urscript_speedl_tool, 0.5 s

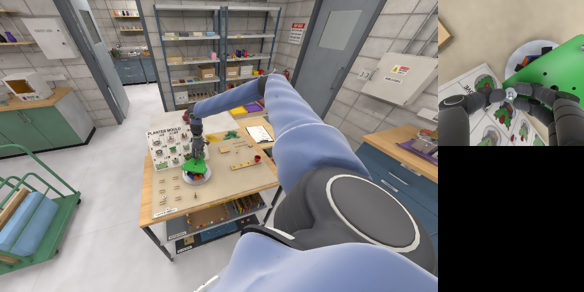R -148 757 771, -3 100 3, -34 2 -94, 12, tips 0 -20 159, 15 15 160, -15 14 160. Base. Camera 1739, 0 65 76, 100 0 0

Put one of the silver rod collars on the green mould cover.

speedl(in_tool([0.000, 0.001, -0.003, 0.00, 0.00, 0.00]), a=5)
rq_move(231)
set_thumb([0.000, -0.013, 0.003])
set_index([0.000, 0.013, 0.005])
set_middle([0.000, 0.010, 0.003])
set_base([0.000, 0.000, 0.000])
